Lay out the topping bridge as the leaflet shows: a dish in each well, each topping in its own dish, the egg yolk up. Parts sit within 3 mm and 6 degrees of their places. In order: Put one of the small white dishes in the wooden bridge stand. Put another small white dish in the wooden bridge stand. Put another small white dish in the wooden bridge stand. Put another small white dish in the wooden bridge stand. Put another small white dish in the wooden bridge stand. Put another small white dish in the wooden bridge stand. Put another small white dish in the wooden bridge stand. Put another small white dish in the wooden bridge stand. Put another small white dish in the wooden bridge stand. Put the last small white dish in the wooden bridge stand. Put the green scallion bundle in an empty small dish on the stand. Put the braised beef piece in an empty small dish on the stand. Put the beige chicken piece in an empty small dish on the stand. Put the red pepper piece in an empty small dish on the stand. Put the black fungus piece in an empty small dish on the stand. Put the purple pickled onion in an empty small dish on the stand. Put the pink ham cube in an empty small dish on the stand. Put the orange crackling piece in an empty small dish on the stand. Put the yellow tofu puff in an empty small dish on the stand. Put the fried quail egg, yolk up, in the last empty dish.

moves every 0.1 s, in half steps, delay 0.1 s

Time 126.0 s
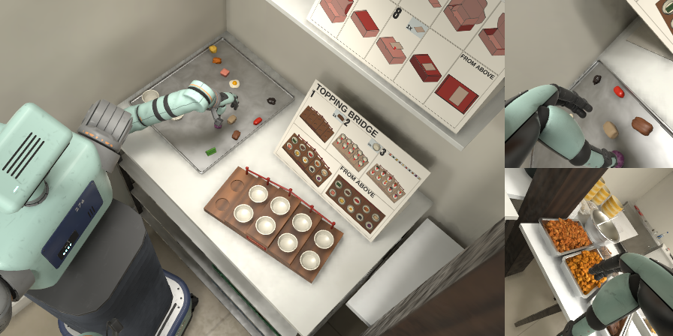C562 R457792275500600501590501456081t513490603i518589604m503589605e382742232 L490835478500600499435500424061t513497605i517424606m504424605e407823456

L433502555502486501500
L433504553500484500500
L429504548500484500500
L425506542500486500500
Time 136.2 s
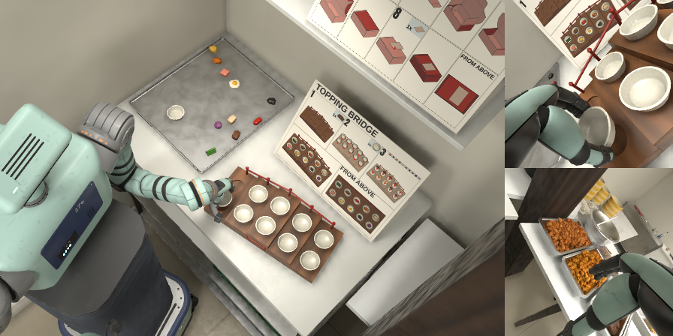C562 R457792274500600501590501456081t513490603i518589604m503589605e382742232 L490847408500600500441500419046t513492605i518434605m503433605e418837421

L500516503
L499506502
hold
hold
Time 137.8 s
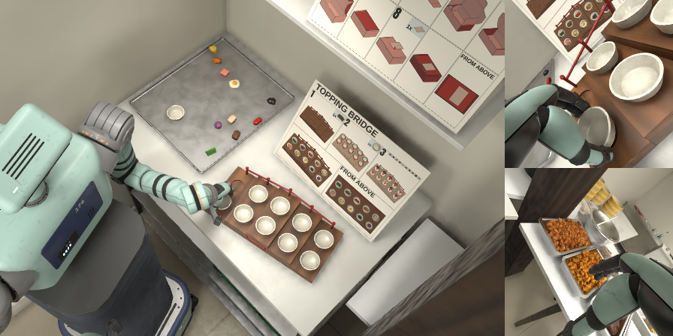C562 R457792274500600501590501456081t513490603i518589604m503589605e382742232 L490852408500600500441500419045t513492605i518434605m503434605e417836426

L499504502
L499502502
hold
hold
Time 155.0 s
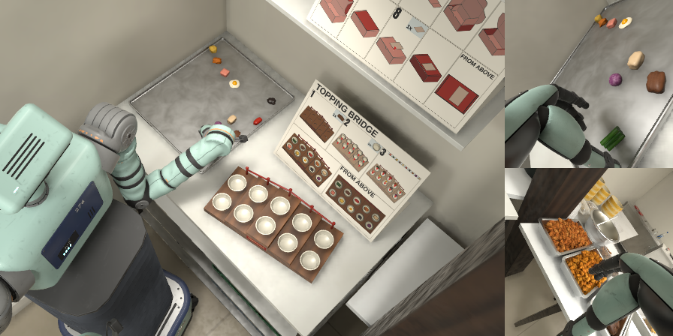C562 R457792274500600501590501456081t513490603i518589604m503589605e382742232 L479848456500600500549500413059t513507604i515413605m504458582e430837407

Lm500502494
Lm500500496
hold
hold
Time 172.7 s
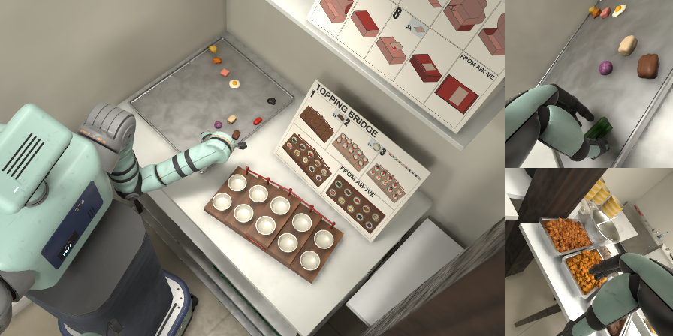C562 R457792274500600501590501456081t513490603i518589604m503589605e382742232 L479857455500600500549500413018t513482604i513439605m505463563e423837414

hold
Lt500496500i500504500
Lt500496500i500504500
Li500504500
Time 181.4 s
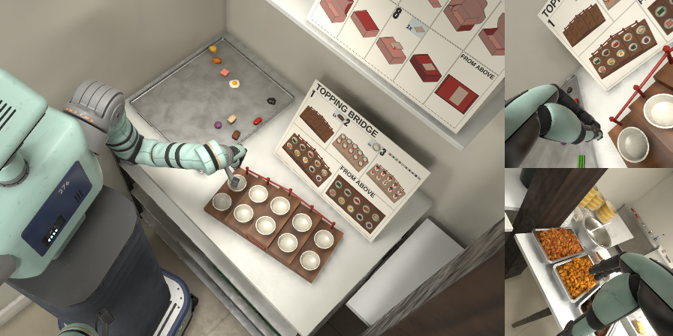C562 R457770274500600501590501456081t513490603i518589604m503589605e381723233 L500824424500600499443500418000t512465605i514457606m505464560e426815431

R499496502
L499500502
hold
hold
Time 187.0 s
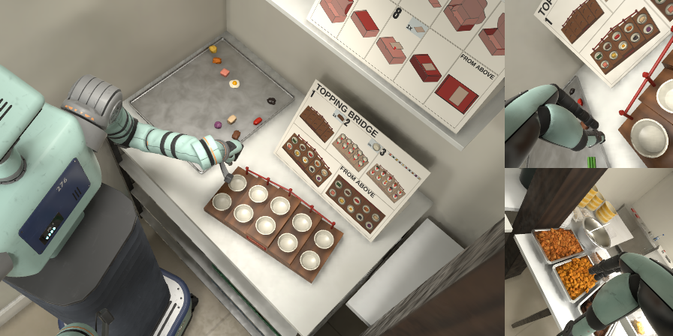C562 R457769274500600501590501456081t513490603i518589604m503589605e381721233 L497828431496600505436501423007t512475606i513447607m505464561e421809444

L467530550510518510500
L465530549510520510500e471450578
L466530547510520510500
L469530544510518510500
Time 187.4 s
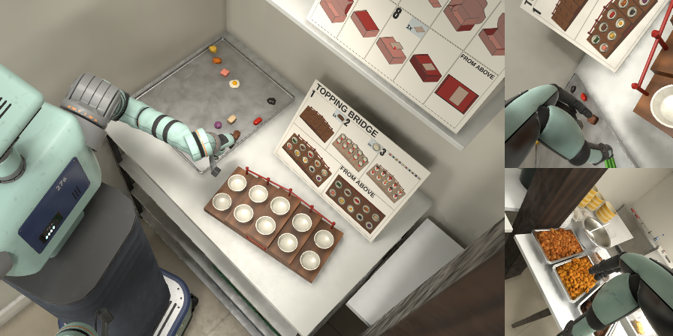C562 R457769275500600501590501456081t513490603i518589604m503589605e381721233 L489835443490599514426502433029t513489604i513432606m505464562e413799461

L469530539510520510500
L471530533510520510500e492454546
L477528525510518510500
L483526520509516509500
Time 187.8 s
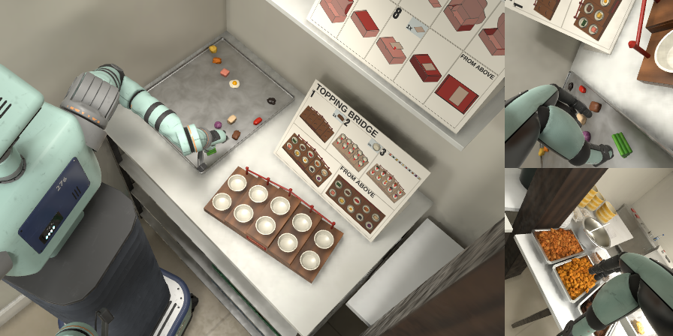C562 R457769275500600501590501456081t513490603i518589604m503589605e381721233 L482843452486596524416501445030t513490604i513432605m505464562e410789473

L488524513505510503500
L490522510502504501500
L494518505
L498514503
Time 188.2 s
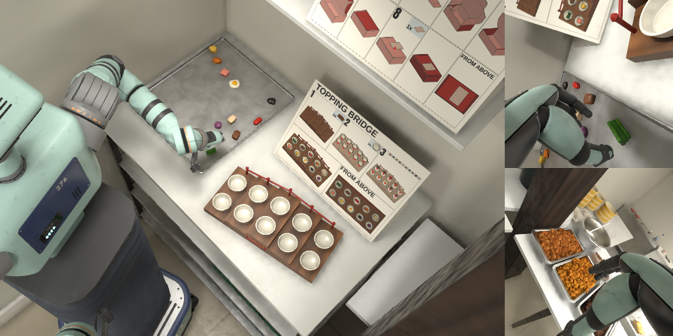C562 R457769275500600501590501456081t513490603i518589604m503589605e381721233 L479849455484594530412500452030t513490604i513432605m505464562e410785476

L500506500500500500500
hold
hold
hold
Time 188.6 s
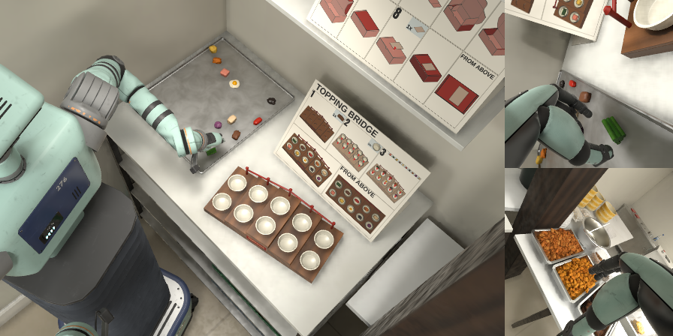C562 R457769275500600501590501456081t513490603i518589604m503589605e381721233 L479851456484594530412500453030t513490604i513432605m505464562e410785476

hold
L498498499
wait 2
L500504497
L500510497
L500514500
L500516500e508500499
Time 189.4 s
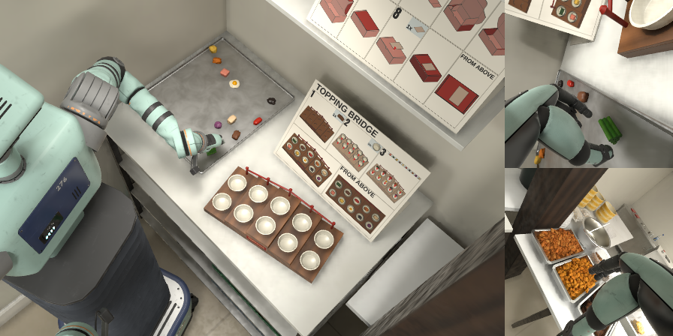C562 R457769275500600501590501456081t513490603i518589604m503589605e381721233 L479853455484594530412500452030t513490604i513432605m505464562e410786475

L500514500
L500508500
L498504499
L498502499
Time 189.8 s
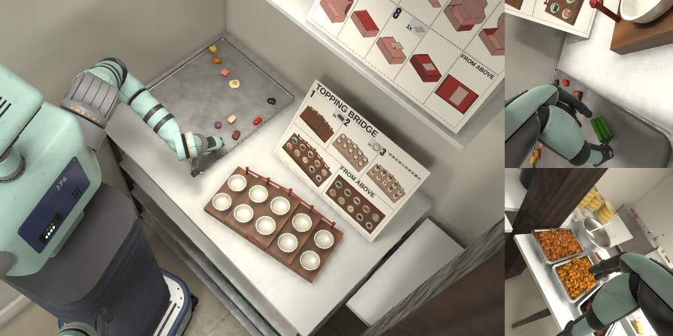C562 R457769275500600501590501456081t513490603i518589604m503589605e381720233 L479856455484594530412500452030t513490604i513432605m505464562e412787475

hold
hold
hold
Lt500494500i500505500
hold
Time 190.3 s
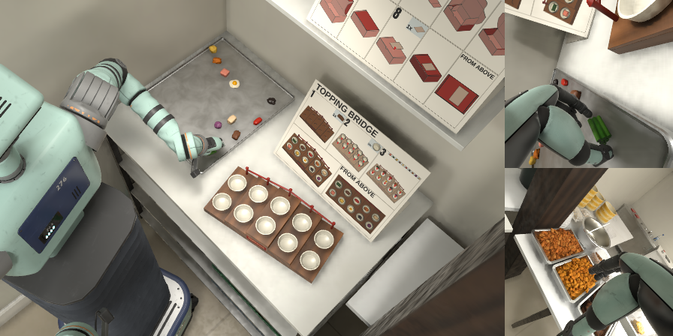C562 R457769275500600501590501456081t513490603i518589604m503589605e381720233 L479857455484594530412500452029t513490604i513432605m505464562e412787474

Li500505500
Lt500496500i500505500
Lt500497500i500506500
Lt500497500i500506500
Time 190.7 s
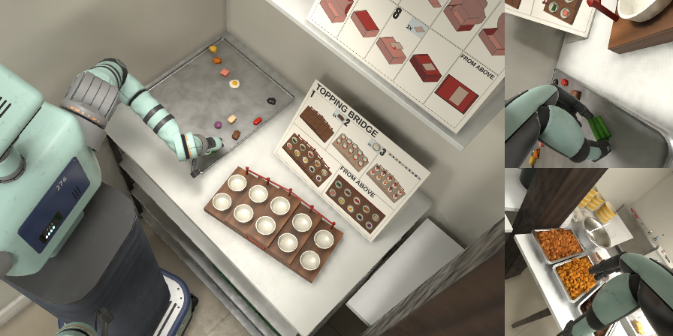C562 R457769275500600501590501456081t513490603i518589604m503589605e381720233 L479857455484594530412500452020t513483604i513438606m505464562e412787474

Lt500497500i500506500
Lt500498500i500503499
Lt500496500i500504499m500500498
Lt500494499i501506499m500500497
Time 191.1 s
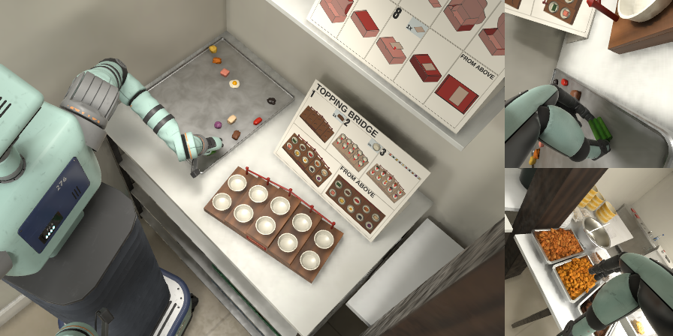C562 R457769275500600501590501456081t513490603i518589604m503589605e381720233 L479857455484594530412500452018t513483605i513441606m505464562e412787474

hold
Lm500500497
hold
hold
L500494500
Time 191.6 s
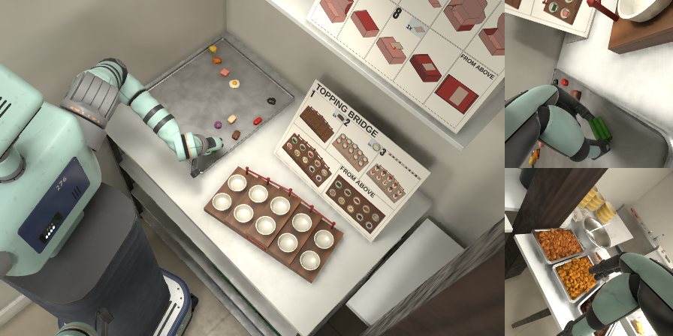C562 R457769275500600501590501456081t513490603i518589604m503589605e381720233 L479857455484594530412500452017t513482604i513442606m505463558e412787474

L500488500
L500484500
L500482500
L498480499
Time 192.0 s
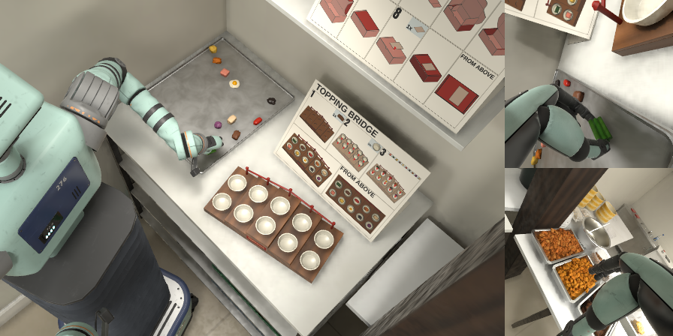C562 R457769275500600501590501456081t513490603i518589604m503589605e381720233 L479855455484594530412500453017t513482604i513442606m505463558e411786475

L498480499
L499488502
hold
hold
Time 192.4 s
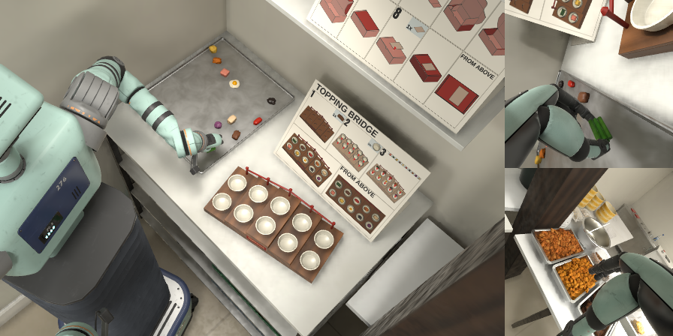C562 R457769275500600501590501456081t513490603i518589604m503589605e381720233 L479852455484594530412500453017t513482604i513442606m505463558e410786475

L500490500
L498482499
L498478499
L501472498500502500500e501490508
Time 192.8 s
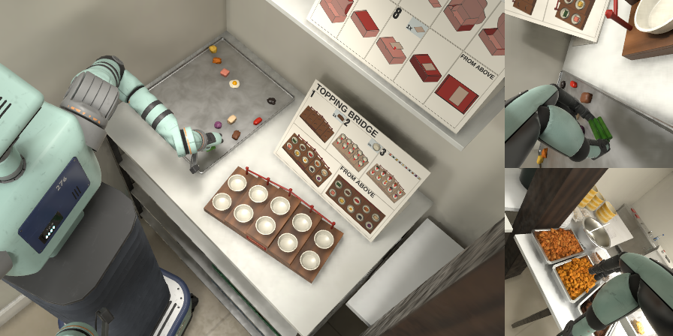C562 R457769275500600501590501456081t513490603i518589604m503589605e381720233 L479850455484594530412500452017t513482604i513442606m505463558e410785475

L507464490500512500500
L512460479500520500500
L516466474500526500500
L517474473500528500500
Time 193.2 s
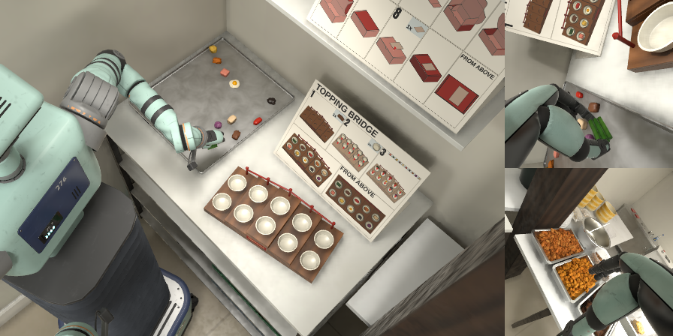C562 R457769275500600501590501456081t513490603i518589604m503589605e381720233 L481842452487594531407500462017t513482604i513442606m505463558e411782478

L517480473500528500500
L517484470500528500500e532476518
L515488472500528500500
L517490473500530500500
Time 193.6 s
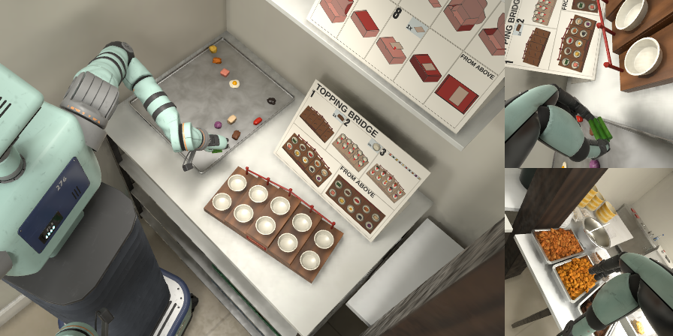C562 R457769275500600501590501456081t513490603i518589604m503589605e381720233 L486838446495594534401500484017t513482604i513442606m505463558e417778482

L517494473500530500500
L517496473498528499500
L518498471497528500500t501495500i500505499m500500499
L517498470499530502500
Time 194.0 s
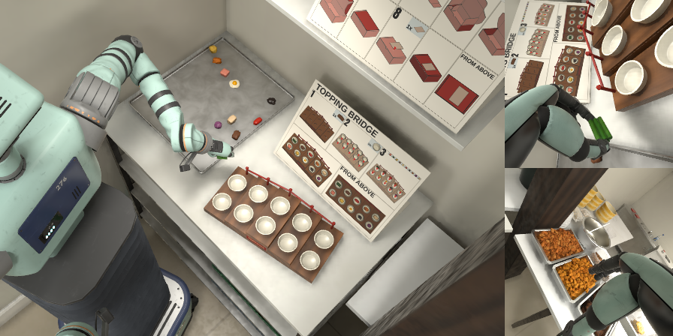C562 R457769275500600501590501456081t513490603i518589604m503589605e381720233 L490838440503594534400500506017t513482604i513442606m505463558e423774484

L517496470500530500500
L518496471500528500500
L518498471498528499500
L519498470498528499500
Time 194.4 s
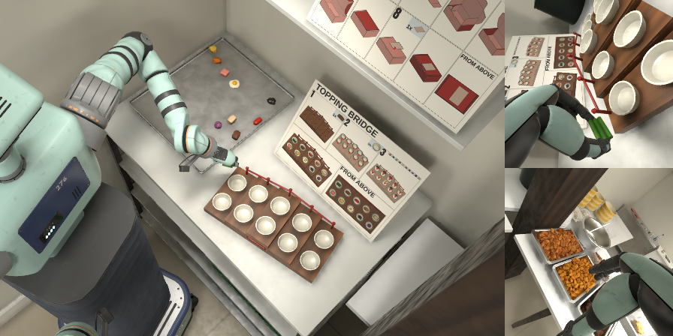C562 R457769275500600501590501456081t513490603i518589604m503589605e381720233 L494838433510594533404500529017t513482605i513442606m505463557e430771485

L518498468499528502500e539482501
L518500468499528502500
L517510470500528500500
L514518473498524499500
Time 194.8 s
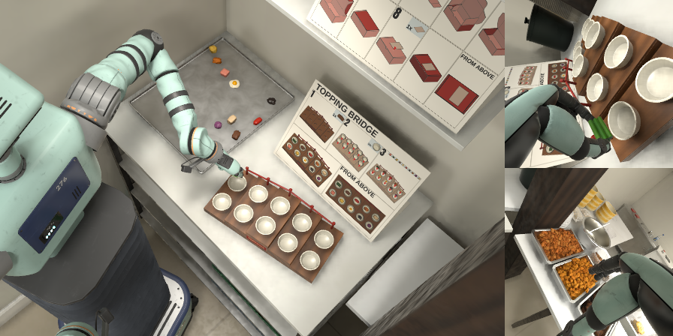C562 R457769275500600501590501456081t513490603i518589604m503589605e381721233 L499839426517594530413500549017t513482605i513442606m505463557e438768484

L509522484498514499500
L501524496
L497520500
L497512500
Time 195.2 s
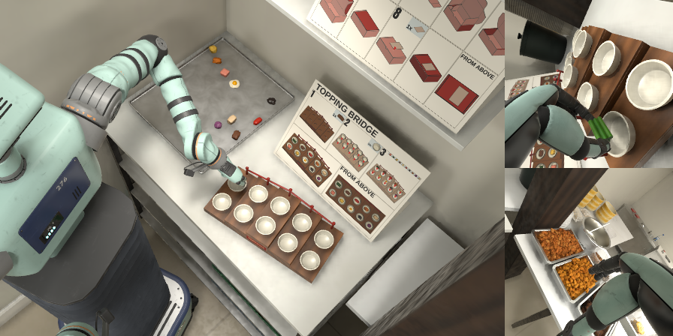C562 R457769275500600501590501456081t513490603i518589604m503589605e381720233 L501845423520594528417500556017t513482605i513442606m505463557e440771482

L498504499
hold
hold
hold
L499502502
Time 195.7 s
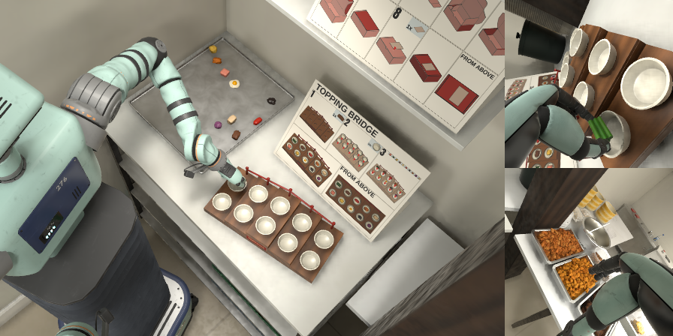C562 R457769275500600501590501456081t513490603i518589604m503589605e381720233 L501846423520594528417500556017t513482605i513442606m505463557e440772481

L499506502
L499508502
L499510502
L499508502
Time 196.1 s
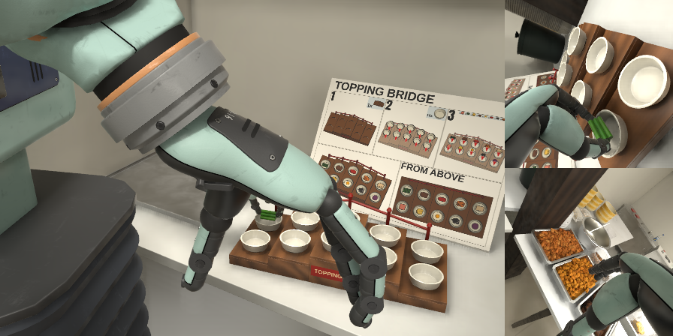C525 R505541304499600501598501480081t513490603i518589604m503589605e442492246 L512620459512594532406500535017t513482605i513442606m505463557e438545500

L498504501
hold
L499500498
hold
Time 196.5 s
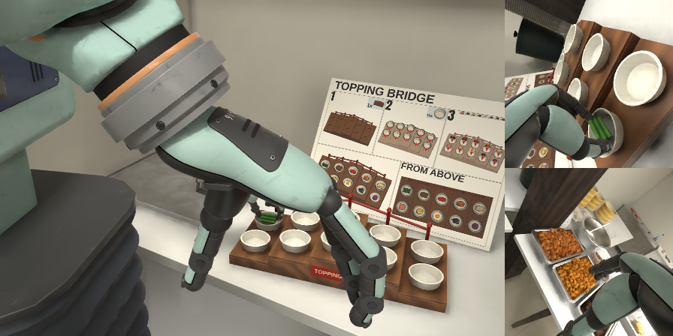C525 R505541304499600501598501480081t513490603i518589604m503589605e442492246 L512621459512594532406500535017t513482605i513442606m505463557e438546500

hold
hold
Lt500496499i501504499
Lt500499500i500501500
Lt500501500i500499500
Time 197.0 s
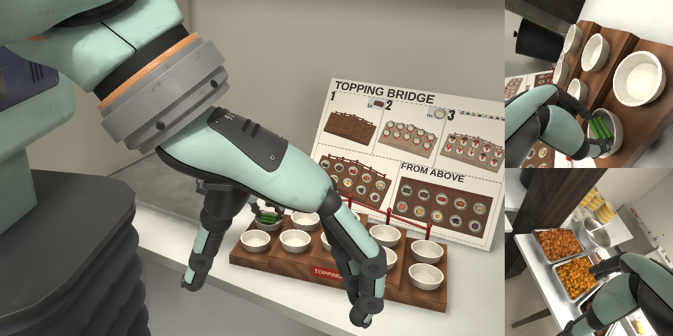C525 R505541304499600501598501480081t513490603i518589604m503589605e442492246 L512622459512594532406500535017t513482605i513442606m505463557e438546500

Lt500502500i500498500
Lt500503500i500498500
Lt501504500i500497500
Lt501506500i500495500
Lt501506500i500494500
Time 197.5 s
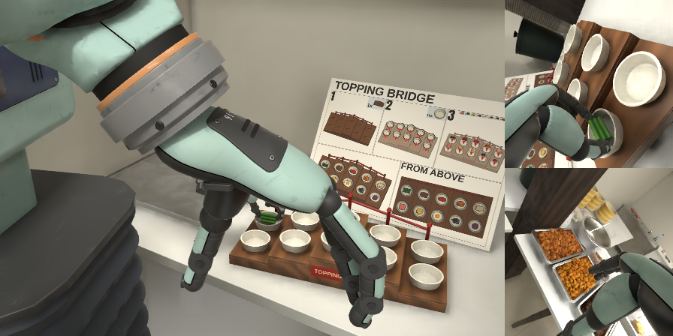C525 R505541304499600501598501480081t513490603i518589604m503589605e442492246 L512622459512594532406500535018t513483605i513441605m505463557e438546500

Lt501507500i500493500
Lt501508500i499492500
hold
Lt501509501i499491501
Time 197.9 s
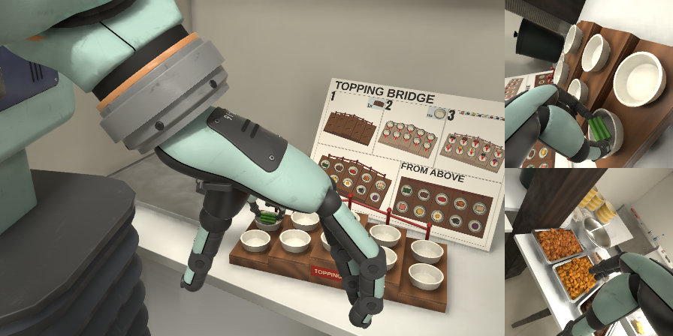C525 R505541304499600501598501480081t513490603i518589604m503589605e442492246 L512621459512594532406500535020t513484604i513440605m505463557e438546500

Lt502509501
Lt502510501i500491501
L498500501i500490501
Lt501503500i500496500m500500505
L498494501t500496500i500503500m500500504
L497488500t500496499m500500502
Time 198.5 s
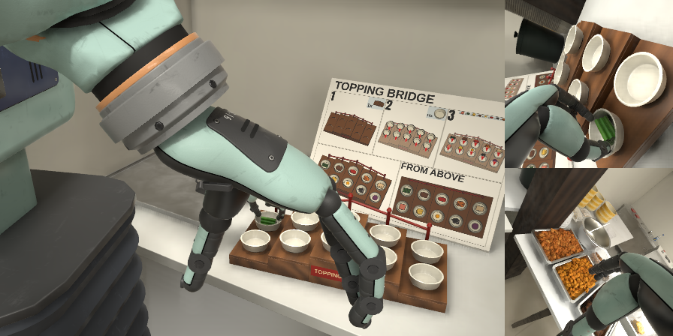C525 R505541304499600501598501480081t513490603i518589604m503589605e442492246 L512621459512594532406500535020t513484605i513439605m505464559e438546500

L499478498m500500498
L500470503498500501500t500501500i500499500m500500502
L496462517497498503500t500502500m500500502
L490458535494496502500
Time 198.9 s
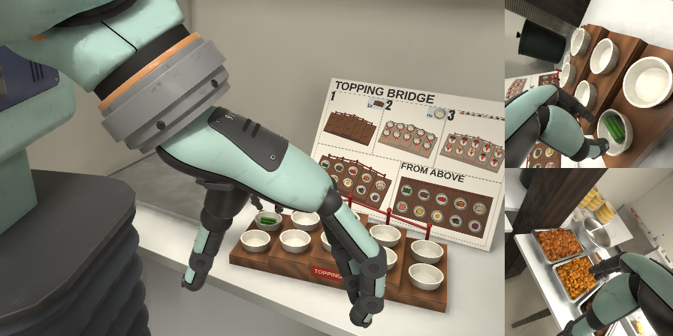C525 R505541304499600501598501480081t513490603i518589604m503589605e442492246 L512616460511594531406500534017t513481604i513441605m505464561e438543501

L487464556487496503500m500500501e496416529
L483476570484494506500
L481486576484494506500
L482492578483494504500
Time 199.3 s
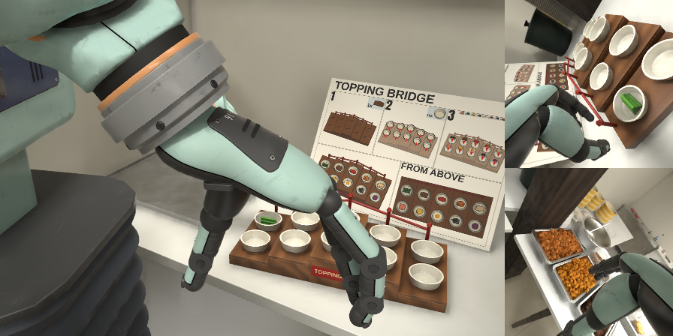C525 R505541304499600501598501480081t513490603i518589604m503589605e442492246 L508610473507597522405500531019t513483604i513439605m505464562e437526507

L481496579484494506500
L479498578485494504500
L479498578485494504500
L475502576485494504500
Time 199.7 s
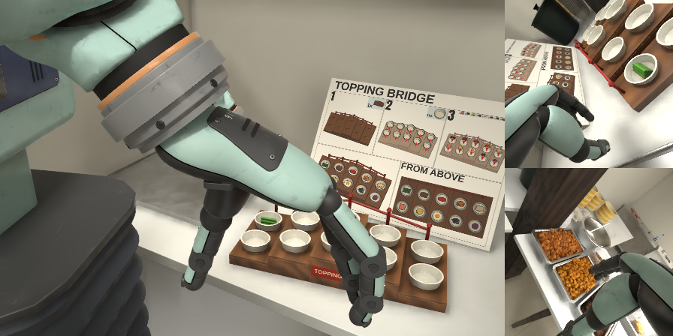C525 R505541304499600501598501480081t513490603i518589604m503589605e442492246 L504610490503600510404500526019t513483604i513439605m505464562e435513509

L474512572487496503500
L476524562488496502500
L485534539
L495540512
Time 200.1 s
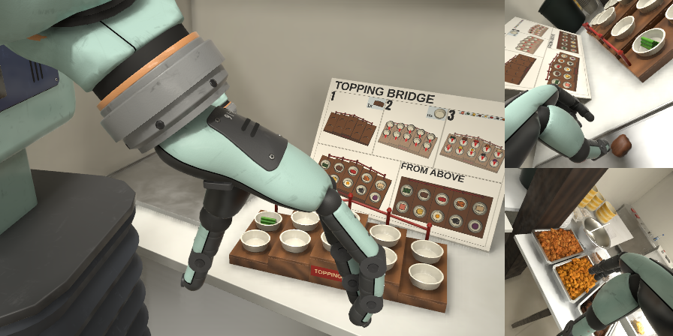C525 R505541304499600501598501480081t513490603i518589604m503589605e442492246 L499614505500600500403500523019t513483604i513439605m505464562e435510509

L500536500
L500528497
L499518498
L497510500
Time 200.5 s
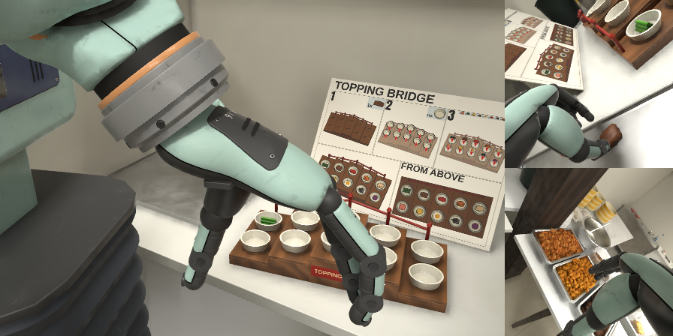C525 R505541304499600501598501480081t513490603i518589604m503589605e442492246 L499622505500600500403500523019t513483604i513439605m505464562e435518509

L499504498
hold
hold
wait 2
L497502500
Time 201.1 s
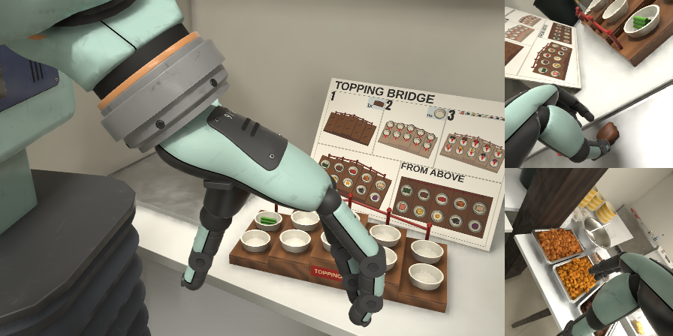C525 R505541304499600501598501480081t513490603i518589604m503589605e442492246 L499624505500600500403500523019t513483604i513439605m505464562e436520508

L497510500
L499514498
L500516500
L499514498
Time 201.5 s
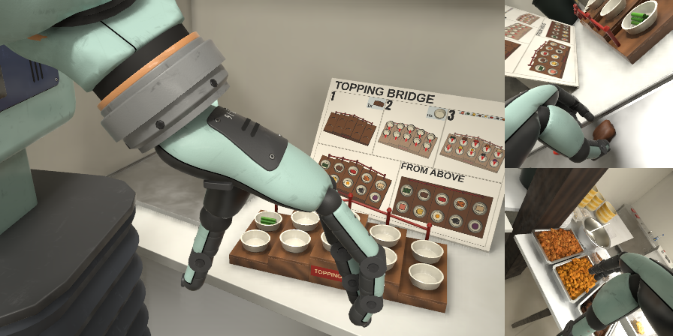C525 R505541304499600501598501480081t513490603i518589604m503589605e442492246 L499626506500600500403500523019t513483604i513439605m505464562e436523508

L500508497
L499504498
L499502498
hold
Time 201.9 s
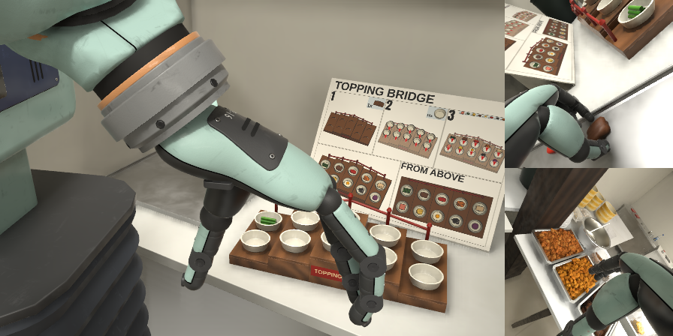C525 R505541304499600501598501480081t513490603i518589604m503589605e442492246 L499629506500600500403500523018t513483604i513440605m505464562e436525507

Li500499500
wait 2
Lt500496500i500504500
hold
Lt500496500
Lt500497500i500504500
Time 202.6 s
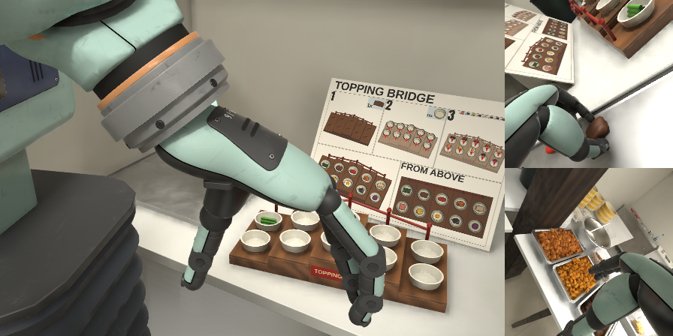C525 R505541304499600501598501480081t513490603i518589604m503589605e442492246 L499630505500600500403500523014t513480604i513442605m505464562e436526507

Lt500497500i500504500
Lt500497500i500504500
Lt500499500i500502500
Li500501499m500500498
Lt500497499i500503499
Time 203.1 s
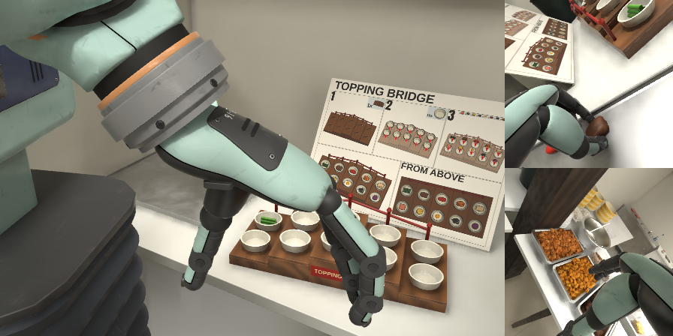C525 R505541304499600501598501480081t513490603i518589604m503589605e442492246 L499630505500600500403500523011t513478604i513445606m505464562e436526507

Lm500500498
hold
L499494498
L499492498
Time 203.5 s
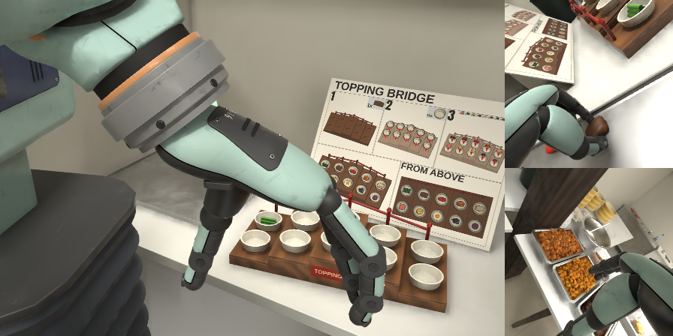C525 R505541304499600501598501480081t513490603i518589604m503589605e442492246 L499630506500600500403500523011t513478604i513445605m506464560e436526507

L499486498
L499482498
L499484498
hold
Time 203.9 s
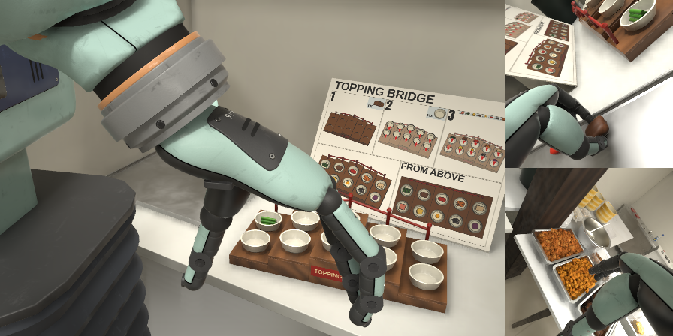C525 R505541304499600501598501480081t513490603i518589604m503589605e442492246 L499627505500600500403500523011t513478604i513445605m506464560e436524508

hold
hold
L499490498
L499482498
L497474500
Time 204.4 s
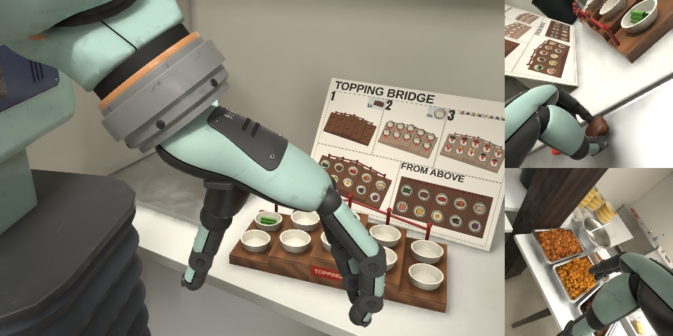C525 R505541304499600501598501480081t513490603i518589604m503589605e442492246 L499626505500600500403500523011t513478604i513445605m506464560e436522508

L499466498
L500458494500496500500
L502450490500492500500
L510448478498486501500
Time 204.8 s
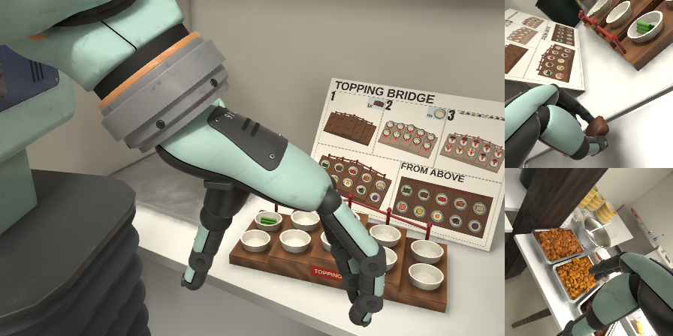C525 R505541304499600501598501480081t513490603i518589604m503589605e442492246 L499619505500600500402500522011t513478604i513445605m506464560e435516509

L517450467498478501500
L520458462500472500500
L523464459502470499500
L523470459499468498500e492514499
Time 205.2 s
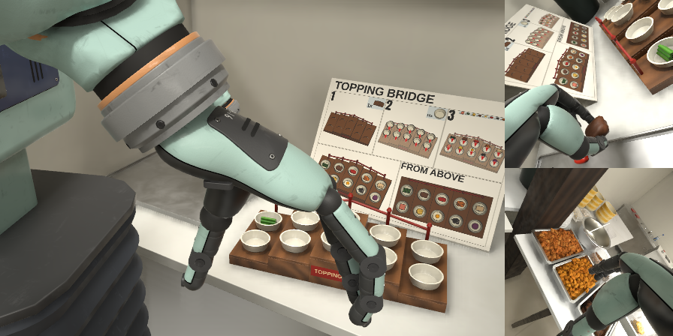C525 R505541304499600501598501480081t513490603i518589604m503589605e442492246 L502609499499600500400499506011t513478604i513445605m506464560e432510509

L522476458499468498500
L522482458500470500500
L523486459500470500500
L522490461500470500500
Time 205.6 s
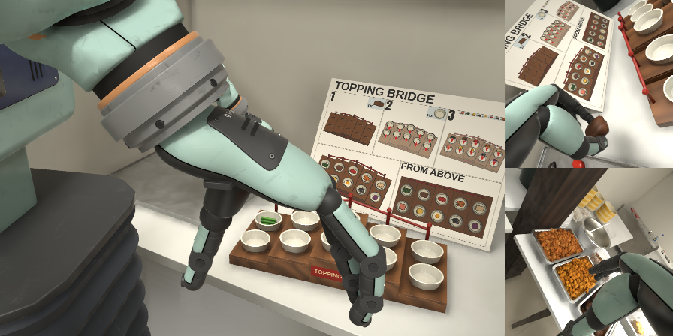C525 R505541304499600501598501480081t513490603i518589604m503589605e442492246 L508604490500600499402500481011t513478604i513445605m506464560e431515509

L522494461502470499500
L522496461502470499500
L522496461500470500500
L520496462500468500500
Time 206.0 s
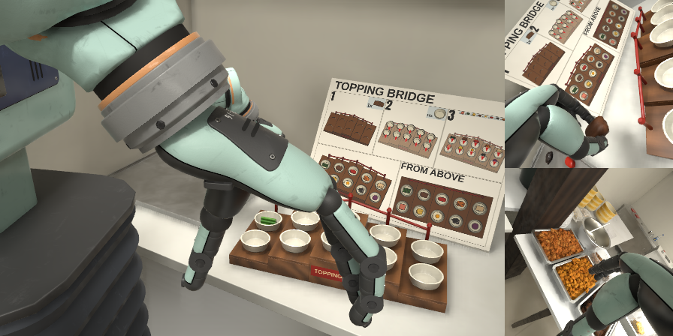C525 R505541304499600501598501480081t513490603i518589604m503589605e442492246 L513603481501600500409500459011t513478604i513445605m506464560e433529507

L520496462501468502500
L520496462501470502500e538564471
L520496462500470500500
L520498462500470500500
